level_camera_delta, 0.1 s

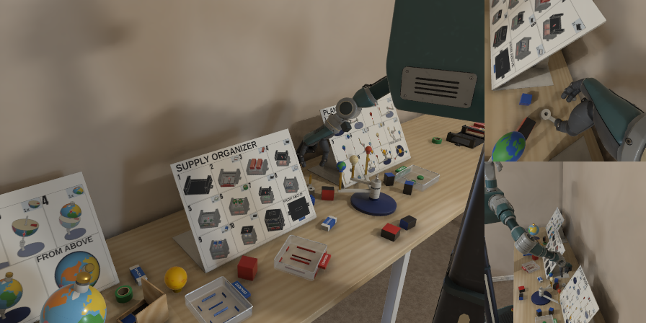R 236 589 1191, 0 100 0, -99 0 11, 46, tips 15 16 124, 24 77 125, 7 77 125, -10 40 66, -22 39 60. Base. Camera 709, -1 44 90, 100 2 0

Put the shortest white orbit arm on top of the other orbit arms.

R498530498500494500501t500500500m500500500r500500499l500500500 B500500500
